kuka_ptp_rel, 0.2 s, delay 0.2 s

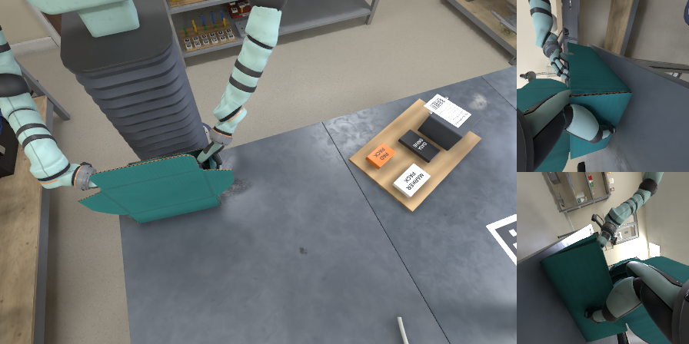R joints 18 16 -21 75 101 -54 -90, 474 -61 807, 47 39 -80, 2 90 45, 50, tips 13 12 105, 17 77 105, 3 72 105. L joints 68 45 -118 85 114 22 -89, 477 154 778, 59 2 -81, -4 100 0, 6, tips 14 -28 104, 16 -45 106, 3 -49 103. Torso joints 327. Base. Camera 868 176 1483, -46 14 -88, 31 95 -2

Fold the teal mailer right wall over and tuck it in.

R: PTP_REL {A1 0.06, A2 0.42, A3 -1.12, A4 1.03, A5 -3.61, A6 0.98, A7 2.03}
R: GRIP(31.4)
L: GRIP(0.0)
